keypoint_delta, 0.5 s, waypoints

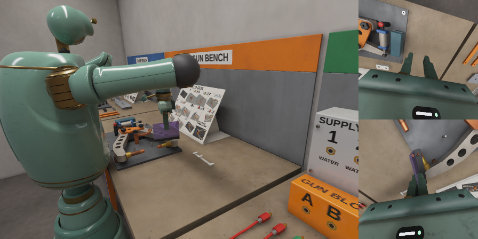R -75 292 825, 0 100 -1, -19 1 98, 4. L -448 198 1250, 0 100 0, -48 0 87, 28. Base. Camera 1287, -2 30 95, 100 6 0

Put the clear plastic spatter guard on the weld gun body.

R384508553504500508495499495 L500500500 B500500500
